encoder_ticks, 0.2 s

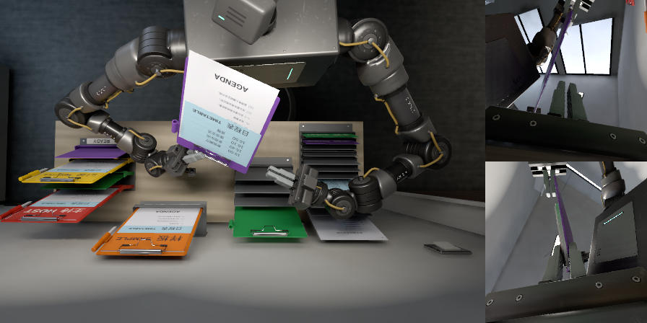R joints 20 61 -61 124 22 59 20, 326 -183 1191, -9 78 62, -73 38 -57, 12. L joints 65 38 -67 113 -16 45 52, 395 13 1274, -46 -87 17, 83 -36 43, 6. Torso joints 831. Base. Camera 390 -56 2106, -4 -1 -100, 6 100 -1
2274,2742,1352,3457,2296,2718,2278,12,2785,2480,1291,3338,1865,2566,2644,6,831,0,0,2048

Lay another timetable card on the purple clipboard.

2271,2739,1353,3458,2299,2716,2280,0,2743,2540,1304,3304,1919,2675,2483,14,832,0,0,2048
